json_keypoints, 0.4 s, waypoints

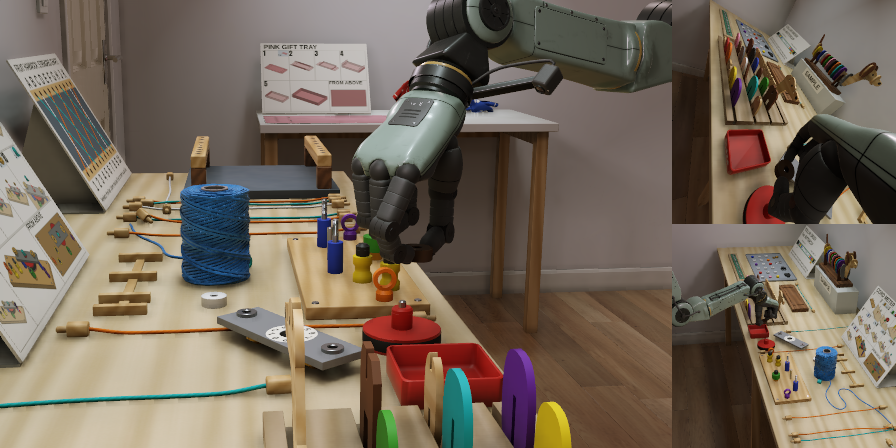R 502 384 100, 0 0 -100, 56 83 0, 13, tips 22 33 129, 23 78 130, 8 53 78, -14 51 69. Camera 514 1228 318, 7 -97 -21, -100 -8 1
{"arm": {"points": [502.1, 384.3, 220.1, 492.6, 370.2, 100.2, 511.2, 397.8, 100.1], "thumb": [21.8, 33.0, 129.2], "index": [23.4, 77.5, 130.0], "middle": [8.0, 53.4, 77.9], "ring": [-13.5, 50.6, 68.9]}}

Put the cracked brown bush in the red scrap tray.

{"arm": {"points": [484.9, 435.5, 203.1, 476.6, 423.4, 83.1, 493.0, 447.3, 83.0], "thumb": [21.7, 34.6, 128.4], "index": [23.9, 73.9, 128.7], "middle": [8.0, 53.3, 78.0], "ring": [-13.5, 49.8, 69.8]}}
